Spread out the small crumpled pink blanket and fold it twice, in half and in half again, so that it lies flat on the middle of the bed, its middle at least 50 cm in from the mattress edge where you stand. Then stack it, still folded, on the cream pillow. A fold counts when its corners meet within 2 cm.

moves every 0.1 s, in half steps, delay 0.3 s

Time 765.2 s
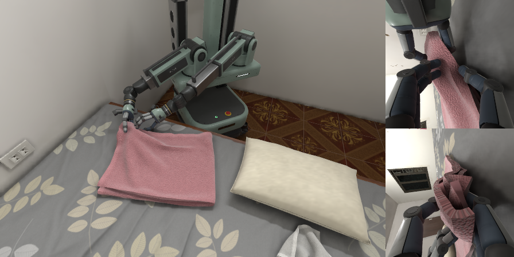C547 R414676409508524403498597524008t500485646i512508647m488512647e429653481 L429679418419534452529594517032t500525645i512476646m488476647e494653465

L505496512t500502500i500498500m500498500
L505496518
L507496520t500502500i500497500m500497500
L507496520i500498500
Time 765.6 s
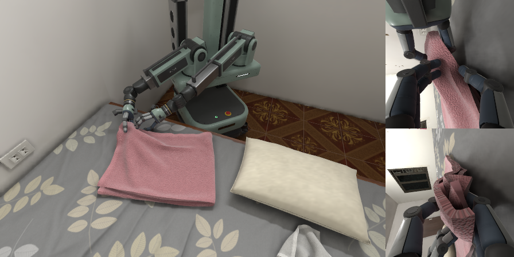C547 R414676409508524403498597524008t500485646i512508647m488512647e429653481 L429679419419534452529594517033t500526645i512476647m488476647e495653466

R502496500 L507494518t500502500i500498500m500498500
R502492500498500500500 L505494518
R502486500496500500500 L505494518i500498500m500498500
R500482502496500498500 Lt500501500i500499500m500499500
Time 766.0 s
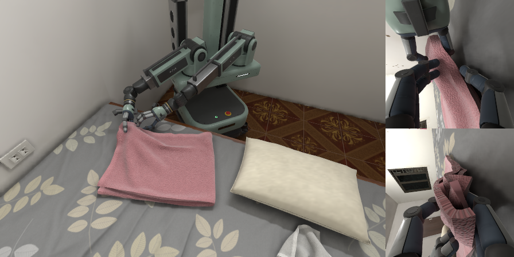C547 R414676409508524403498597524008t500485646i512508647m488512647e429653481 L430679422419534452529594517037t500528645i512473647m488473647e495653469

R500480502496500498500 Lt500501500i500499500m500499500
R500480502496500500500 Li500499500m500499500
R500480502494500500500 L502496500t500501500
R500480502 Li500499500
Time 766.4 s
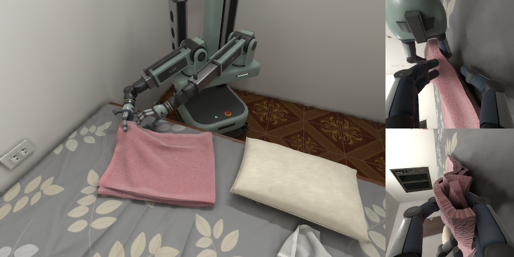C547 R414674409508522403498597522008t500485646i512508647m488512647e429652481 L430678424419534452529594517040t500529645i512472647m488472647e496652471

R500480502494500500500 Lt500501500i500499500m500499500
R500480500 L500496500t500501500
R500480500496500498500 L500496500
hold
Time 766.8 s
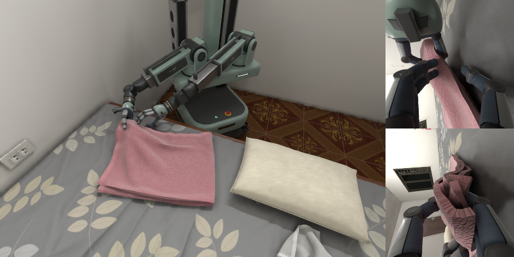C547 R414670409508519402498598519008t500484646i512508647m488512647e429651482 L430678424419534452529594517042t500530645i512471647m488471647e496652472

R502490502
R502494502498500500500
hold
hold
